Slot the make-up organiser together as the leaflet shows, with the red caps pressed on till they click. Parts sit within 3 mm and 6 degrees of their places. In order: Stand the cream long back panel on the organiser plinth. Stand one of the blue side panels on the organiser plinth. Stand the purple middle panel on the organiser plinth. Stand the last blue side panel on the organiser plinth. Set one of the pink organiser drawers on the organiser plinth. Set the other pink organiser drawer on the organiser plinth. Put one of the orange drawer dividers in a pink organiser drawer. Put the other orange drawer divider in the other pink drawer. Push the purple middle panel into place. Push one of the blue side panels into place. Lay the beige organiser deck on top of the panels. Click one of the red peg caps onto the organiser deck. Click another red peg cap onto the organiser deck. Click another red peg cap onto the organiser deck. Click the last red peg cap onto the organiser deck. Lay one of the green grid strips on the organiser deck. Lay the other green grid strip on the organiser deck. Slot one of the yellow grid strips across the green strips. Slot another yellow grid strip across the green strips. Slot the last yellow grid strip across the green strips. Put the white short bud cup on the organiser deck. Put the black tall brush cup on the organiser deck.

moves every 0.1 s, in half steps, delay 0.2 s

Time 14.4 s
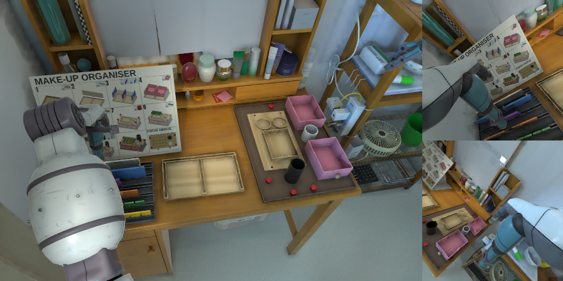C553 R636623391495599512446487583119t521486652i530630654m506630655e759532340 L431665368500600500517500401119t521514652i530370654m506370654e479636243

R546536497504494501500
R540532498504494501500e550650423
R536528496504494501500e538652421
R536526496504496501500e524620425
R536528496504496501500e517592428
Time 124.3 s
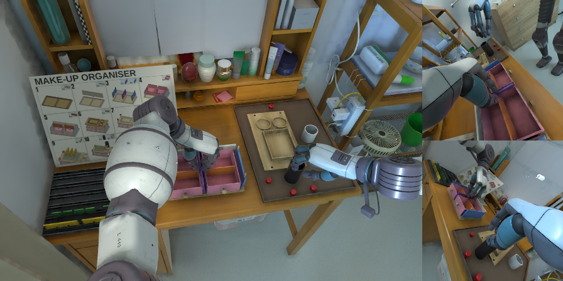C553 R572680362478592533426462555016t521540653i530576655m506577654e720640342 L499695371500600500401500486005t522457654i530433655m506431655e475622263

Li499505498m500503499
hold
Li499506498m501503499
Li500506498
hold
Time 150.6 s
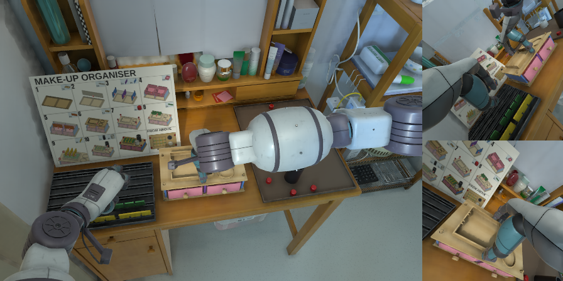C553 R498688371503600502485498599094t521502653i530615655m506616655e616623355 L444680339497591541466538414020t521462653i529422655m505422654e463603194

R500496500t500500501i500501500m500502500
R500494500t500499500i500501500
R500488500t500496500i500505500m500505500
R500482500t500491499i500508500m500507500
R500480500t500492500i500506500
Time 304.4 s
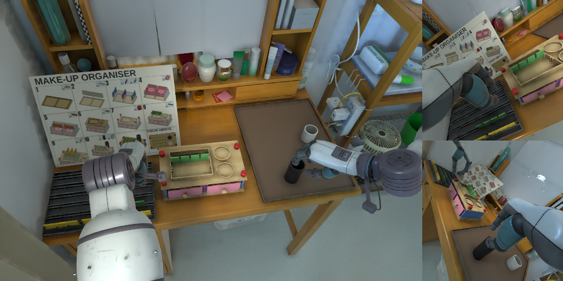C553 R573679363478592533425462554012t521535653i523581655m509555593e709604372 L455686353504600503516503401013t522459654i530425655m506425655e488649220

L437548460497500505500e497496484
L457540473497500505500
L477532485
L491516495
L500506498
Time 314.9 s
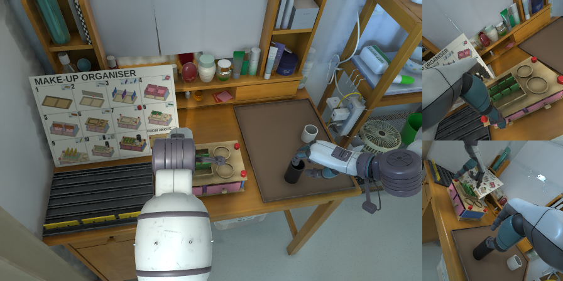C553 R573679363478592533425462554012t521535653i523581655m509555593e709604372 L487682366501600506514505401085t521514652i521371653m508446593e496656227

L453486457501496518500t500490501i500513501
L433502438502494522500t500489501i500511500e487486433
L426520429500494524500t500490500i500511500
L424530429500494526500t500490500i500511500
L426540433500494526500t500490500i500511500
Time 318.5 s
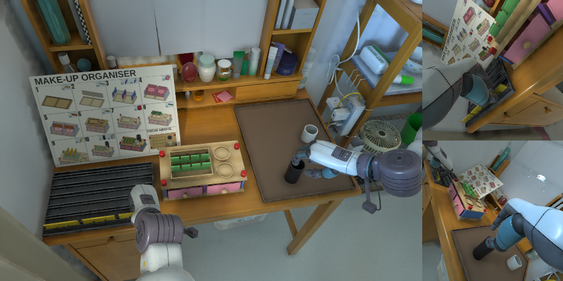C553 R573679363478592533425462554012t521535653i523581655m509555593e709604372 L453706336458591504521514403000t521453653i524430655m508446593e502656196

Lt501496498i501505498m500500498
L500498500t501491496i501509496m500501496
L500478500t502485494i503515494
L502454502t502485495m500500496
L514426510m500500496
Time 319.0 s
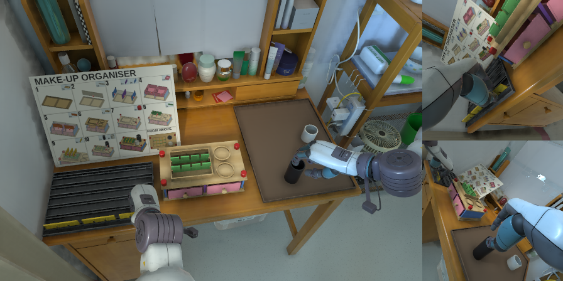C553 R573679363478592533425462554012t521535653i523581655m509555593e709604372 L453706336458591503521514403000t522451653i525432655m508446590e501656196

L525412518500502500500m500500496
L532420523500514500500i502514494m500500496
L534444525500528500500m500500496
L532462523500536500500
L532472521500538500500m500500496
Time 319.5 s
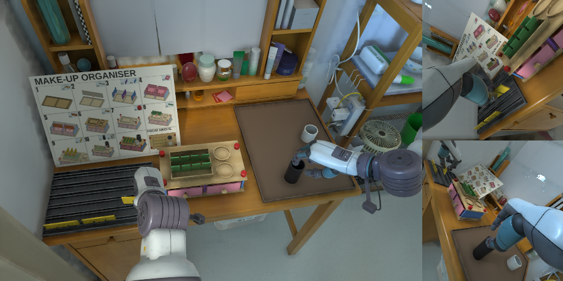C553 R573679363478592533425462554012t521535653i523581655m509555593e709604372 L458687340458590507514514402000t522450652i526432654m508446584e496651198

L530476522500540498500
L530480523500540498500
L530482523500540498500m500498498
L532484525500540498500
L532486525502540498500
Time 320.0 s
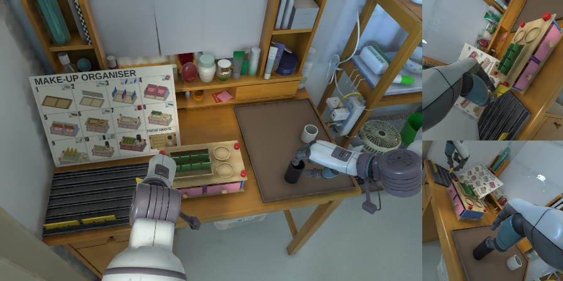C553 R573679363478592533425462554012t521535653i523581655m509555593e709604372 L468679347463590522476513404000t522450652i526432654m509445580e479634197

L532488525502538498500e467458522
L532490525500538498500e472468527
L535492527500540498500e477474534
L533494527500540498500e484484537
L533492527500540498500
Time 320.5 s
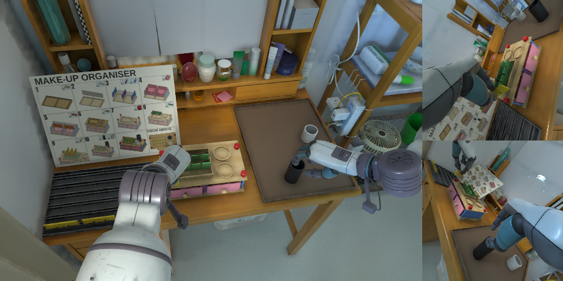C553 R573679363478592533425462554012t521535653i523581655m509555593e709605372 L478676354473590533444513418000t522450652i526432654m509444579e471624204

L535498527500540498500
L533498529500538500500
L533498529500538500500
L533500529500538498500
L535502529498538498500
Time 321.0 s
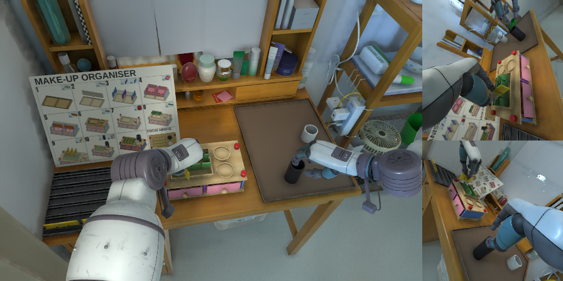C553 R573679363478592533425462554012t521535653i523581655m509555593e709604372 L486675361484590540421513440000t521450652i526432654m509444579e470624213

L533502529498538500500
L531504527498536500500
L528506524498532500500
L524508520500524500500t503486495
L517506516500516500500
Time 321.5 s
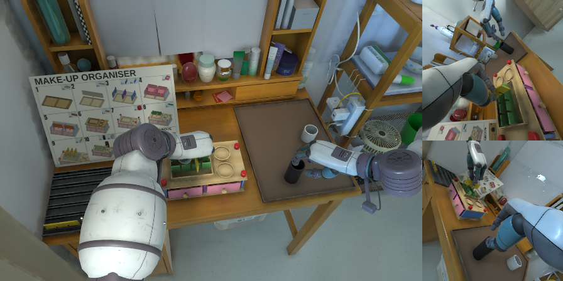C553 R573679363478592533425462554012t521535653i523581655m509555593e709604372 L496676369501590543405513473000t521450652i526432654m509444579e473630231

L509506507
hold
hold
hold
hold
hold
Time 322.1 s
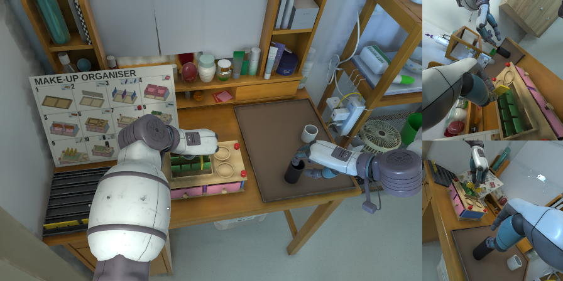C553 R573679363478592533425462554012t521535653i523581655m509555593e709604372 L499677371504590543403514480000t522450652i526432654m509444579e474632236

hold
L498504500499494496500
L496508499501488492500
L495510497503488491500
L497508496503490493500
L498504500t504486495i501514495
hold
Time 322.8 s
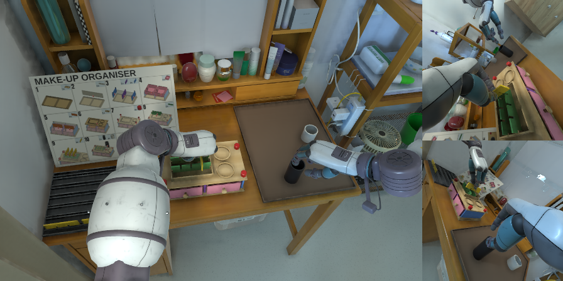C553 R573679363478592533425462554012t521535653i523581655m509555593e709604372 L498678370505590543405518474000t522450652i526432654m509444579e475633233

L500502502500498500500
L500506500
L500508500
L500506500
hold
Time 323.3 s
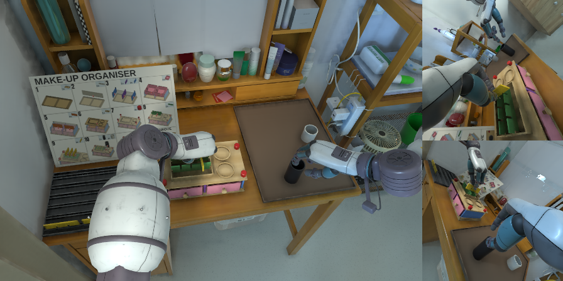C553 R573679363478592533425462554012t521535653i523581655m509555593e709604372 L498680371505590544406519471000t522450652i525432654m509444579e476634232

L500502500
hold
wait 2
L500506500498502500500
L500510502496504501500
L500512502496502501500
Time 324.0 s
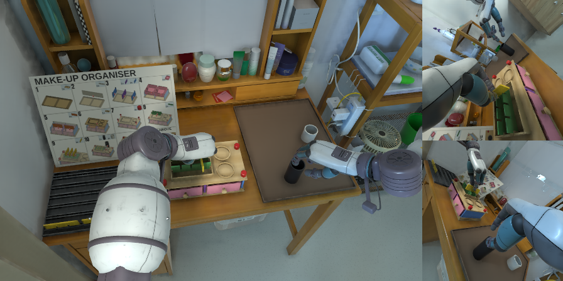C553 R573679363478592533425462554012t521535653i523581655m509555593e709604372 L498680370505590544406519471000t522450652i525432654m509444579e476634232

L500510502
L502510500
L502508500502500500500
L500508498
L500508498502500502500
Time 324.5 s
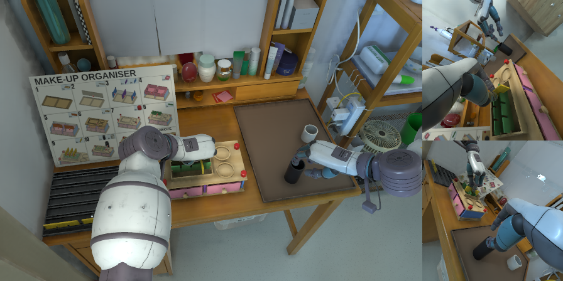C553 R573679363478592533425462554012t521535653i523581655m509555593e709604372 L498683371505590542406519472000t522450652i525432654m509444579e477635234

L500506500502500502500
L500506500
hold
hold
hold
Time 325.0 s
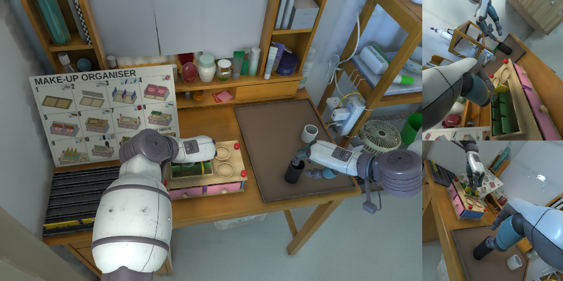C553 R573679363478592533425462554012t521535653i523581655m509555593e709604371 L498684371505590544406518472000t521450652i525432654m509444579e477635233

L500500500496502499500
L498494500494502499500
L498494502494502499500
hold
L502502500
L500506500502500500500
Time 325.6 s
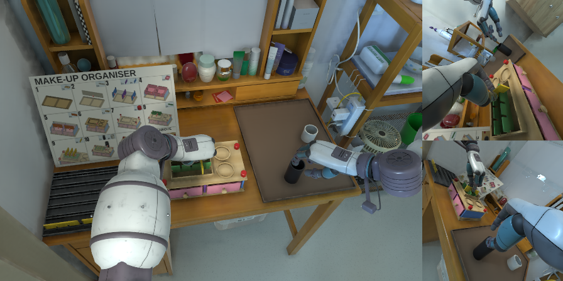C553 R573679363478592533425462554012t521535653i523581655m509555593e709604372 L498683371506591541405518473000t522450652i525432654m509444579e476634235

L500508500504500501500
L500508498
hold
hold
hold
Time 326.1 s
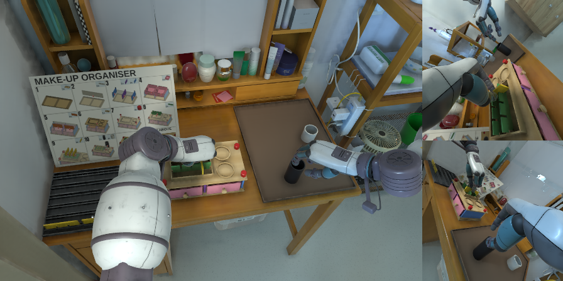C553 R573679363478592533425462554012t521535653i523581655m509555593e709604372 L498684370506591542405518473000t522450652i525432654m509444579e477635234

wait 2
L500508500
L500514500
L502516500
L500512502t504490497i502511496
L500508500t501497499i500504499
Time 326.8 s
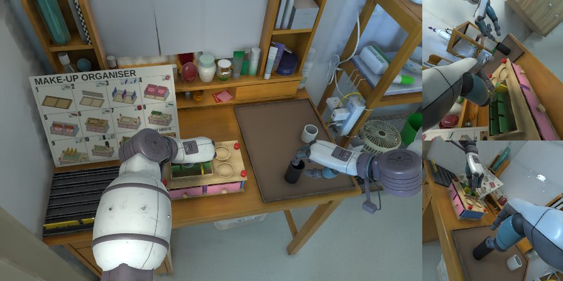C553 R573679363478592533425462554012t521535653i523581655m509555593e709604372 L498686370506591542405518473000t522450652i525432654m509444579e477636234

Lt500501500i500499500
L500502498
Lt501501500i500499500
L500500500t501501500
L500494500t502503500i500497500
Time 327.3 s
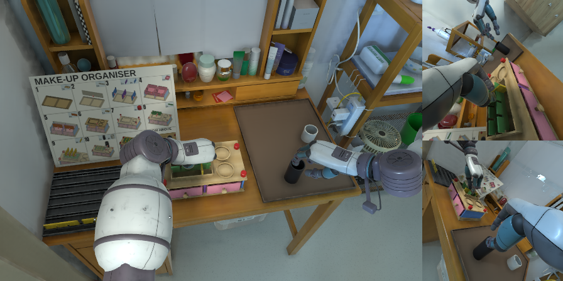C553 R573679363478592533425462554012t521535653i523581655m509555593e709604371 L498687370505591542405518474000t520451652i524430655m509444579e478636234

L500476500t502505500i500496499
L495460497502498500500t502502500i500499500
L475458486502492500500t500504500i499497500m500500502
L453470471500484500500t499504501m500502505e477472455
L440484465500474500500i499497500m500502509e476470439
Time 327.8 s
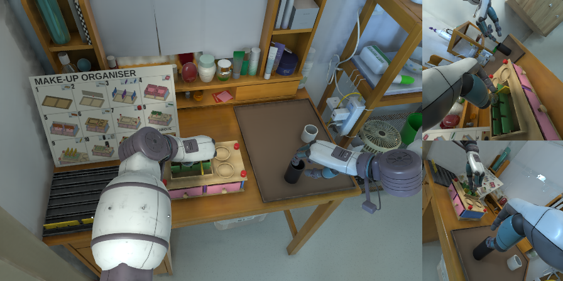C553 R573679363478592533425462554012t521535653i523581655m509555593e709604372 L498683370505590543405518473000t522455652i525427654m509444579e476635233

L438498466500464500500m500501505
L440506465500462502500t500502500m500502505
L442506467500462502500m500501505
L442508467502460502500
L440510467502460502500
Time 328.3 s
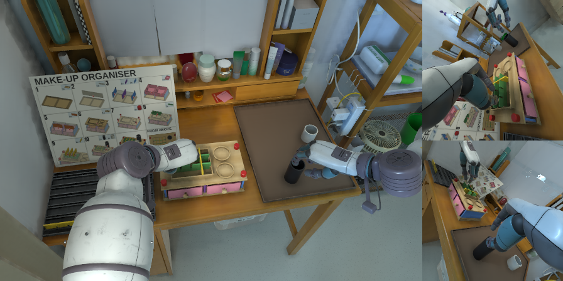C553 R573679363478592533425462554012t521535653i523581655m509555593e709604372 L483679362494591542415517450004t521459653i524424655m509446586e471628219

L440514467500462502500m500499502
L440514467500462502500m500499502
L442516469500462500500m500499502
L442514469500462502500m500499501
L442516469500460502500
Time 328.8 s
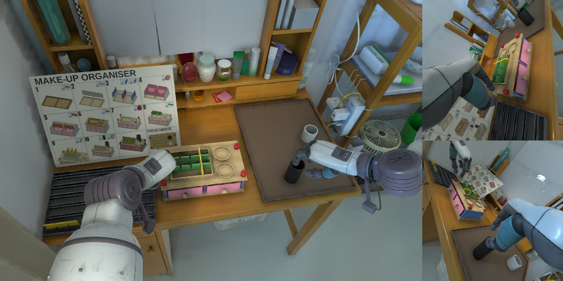C553 R573679363478592533425462554012t521535653i523581655m509555593e709604372 L465683352477591536441516421005t521460653i524424655m509446592e469620202

L442518469500460502500
L440520469500460502500
L440520469498462502500
L440522469498462502500
L441522471498460502500
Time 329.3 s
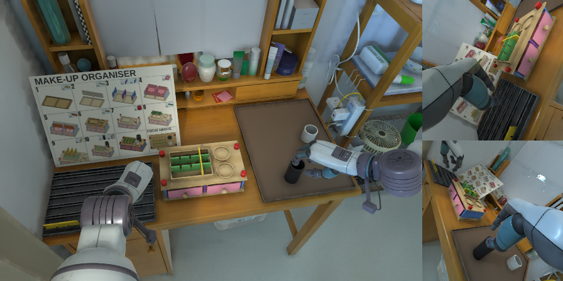C553 R573679363478592533425462554012t521535653i523581655m509555593e709604372 L449687344466591525473516405005t521460653i524424655m509446593e472623195

L440526469498458502500
L443528471498460502500
L447530472498462502500
L452530477498466502500
L465530483498478502500
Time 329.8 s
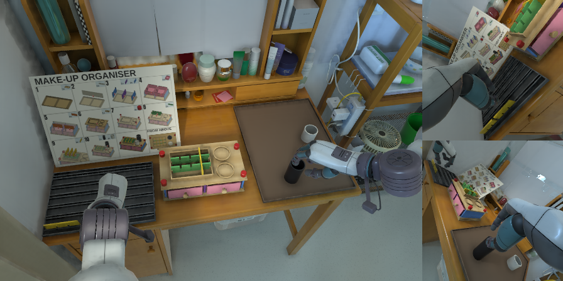C553 R573679363478592533425462554012t521535653i523581655m509555593e709604372 L434692336460591512504515401005t521460653i524424655m509446593e481634194

L478528489498488502500
L489518494
L497508496498498502500
L500500500
hold
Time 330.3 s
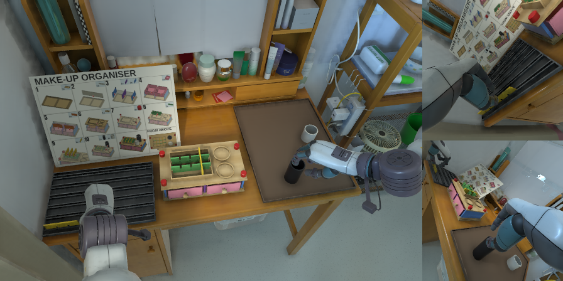C553 R573679363478592533425462554012t521535653i523581655m509555593e709604372 L426699331458591504521514403005t521460653i524424655m509446593e487643196

hold
hold
L500514498
L499528496
L500534498
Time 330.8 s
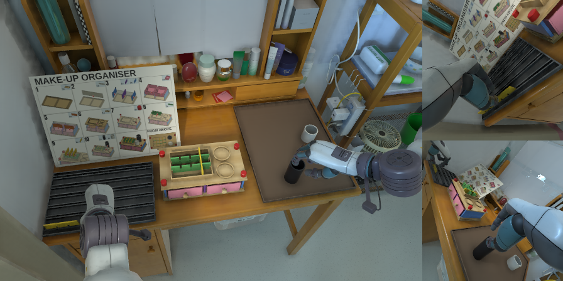C553 R573679363478592533425462554012t521535653i523581655m509555593e709604372 L426700331457590504521514403005t521460653i524424655m509446593e488644196

L500526500t500499500i500501500
L500516500t500496500i500504500
L500508500
Lt500496500i501505500
Lt500496500i501505500
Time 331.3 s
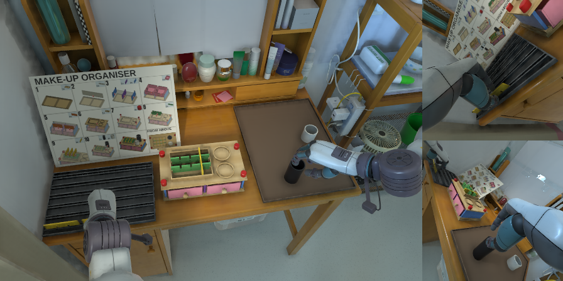C553 R573679363478592533425462554012t521535653i523581655m509555593e709604372 L426706331457590504521514403002t521458653i524426655m509446593e490646197

Lt500496500i501505500
Lt500496500i500505500
Lt500496500i500505500
Lt500499499i500502499
L500498500t500494498i501507497m500500498
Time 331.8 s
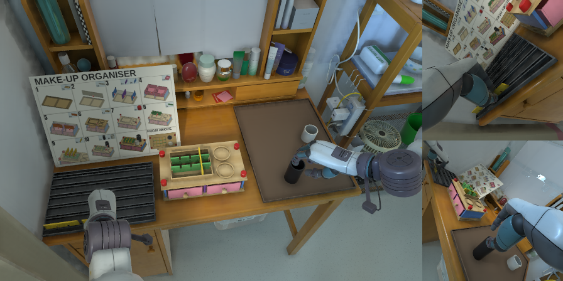C553 R573679363478592533425462554012t521535653i523581655m509555593e709604372 L426706331457590504521514403000t521453653i524432655m509446593e490646197

L505482503t501489496i502512495m500501496
L513462506500504500500t502484494i502512494
L531454515500518500500t502483494i502510495m500500496
L544458523500532500500m500500496
L549464527500538498500t502487496i502513494m500500496
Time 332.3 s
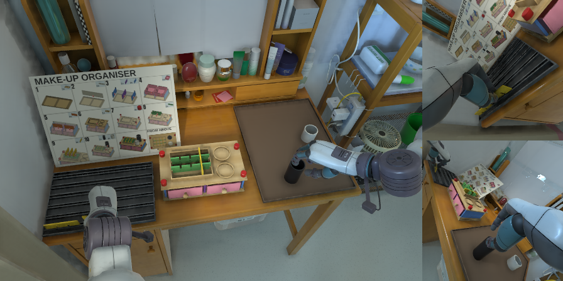C553 R573679363478592533425462554012t521535653i523581655m509555593e709604372 L428701332457590505519514403000t521453653i525435655m509446589e489645196

L549468529500540498500t503489496m500500496
L549470529500540498500
L549472529500540498500m500500496
L549472529500540498500e456436515
L549472529500540498500m500500497e463446520
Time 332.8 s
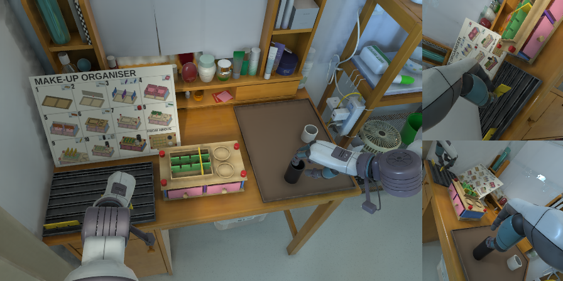C553 R573679363478592533425462554012t521535653i523581655m509555593e709604372 L442691341461590520481513403000t521451652i525433654m509446583e474625195

L549472529500540498500m500499498e469456523
L549474529500540498500
L550474530500540498500
L550474532500540498500m500499499
L552476532500542498500
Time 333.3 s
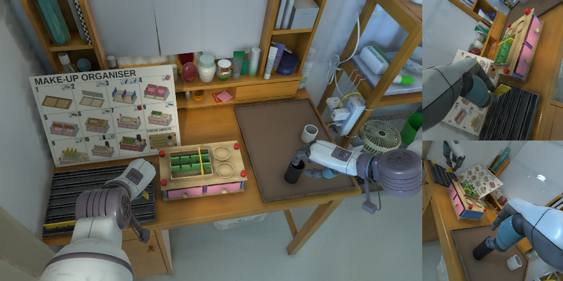C553 R573679363478592533425462554012t521535653i523581655m509555593e709605372 L455685348470590531451513414000t521451652i525433654m509445580e467616200

L552478532500542498500
L550478532500540498500
L552480534500540498500
L552482534500540498500
L552482534500540498500
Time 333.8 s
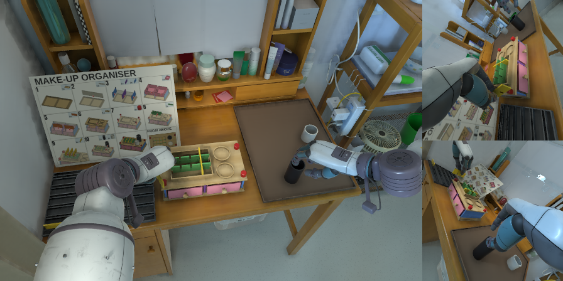C553 R573679363478592533425462554012t521535653i523581655m509555593e709605372 L469678357483590540423513437000t521451652i525433654m509444579e467619210

L552484534498538500500
L552488536498538500500
L550492534498536500500
L548500531498532500500
L536510524500520500500
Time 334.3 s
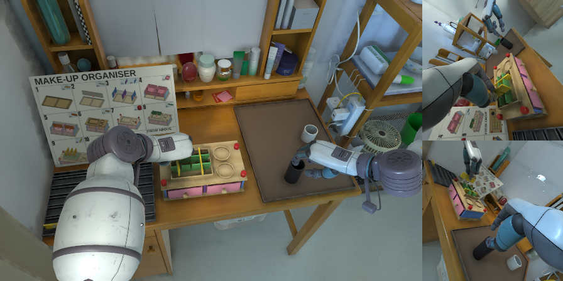C553 R573679363478592533425462554012t521535653i523581655m509555593e709605372 L483674366498590543406513468000t521451652i525433654m509444579e469625226

L525520516500510498500
L511514506
L502504502
hold
hold
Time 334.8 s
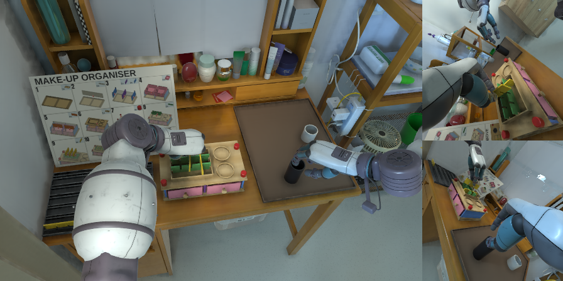C553 R573679363478592533425462554012t521535653i523581655m509555593e709605372 L491677370505590543403514481000t521451652i525433654m509444579e473629236

hold
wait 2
L500502500500496500500
L500506500502492498500
L502508500503488493500
L502508498505488491500
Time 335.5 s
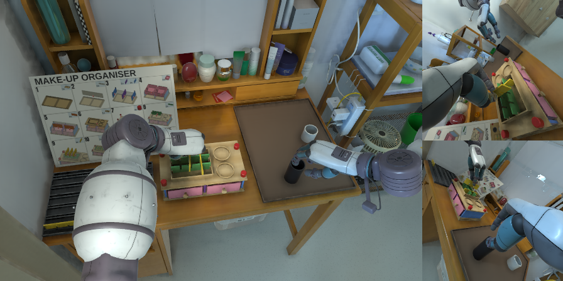C553 R573679363478592533425462554012t521535653i523581655m509555593e709604372 L491677370504590543403514479000t521451652i525433654m509444579e473629236

L500506500505490493500
L500506500503492495500t504489497
hold
hold
L500504500
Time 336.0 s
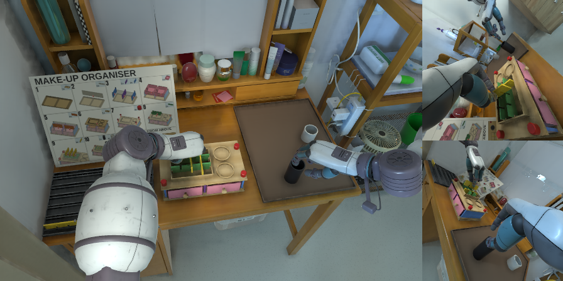C553 R573679363478592533425462554012t521535653i523581655m509555593e709605372 L491679370505589546407520471000t521451652i525433654m509444579e474632232

L500506500
L500508500
L500506500
L502504500
hold
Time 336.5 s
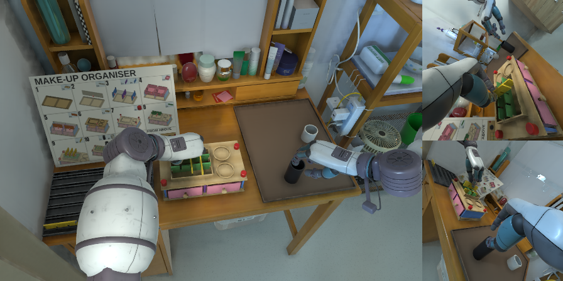C553 R573679363478592533425462554012t521535653i523581655m509555593e709605372 L491680370505589546407520471000t521451652i525433654m509444579e474632232

L500500500
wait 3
L500506500496500501500
L500510500494500501500
L500512502
L500512502e499496504
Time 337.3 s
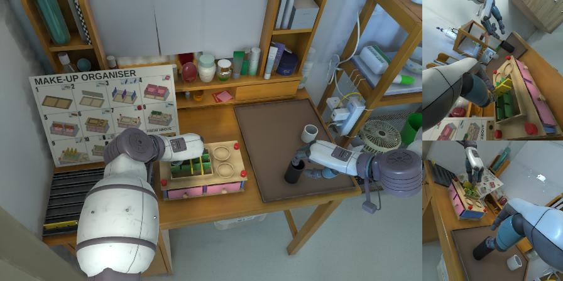C553 R573679363478592533425462554012t521535653i523581655m509555593e709605372 L491681370505589545407520471000t521451652i525433654m509444579e474632232

L500510500
L498504498502500502500
L500506498504500501500
L500506500
hold
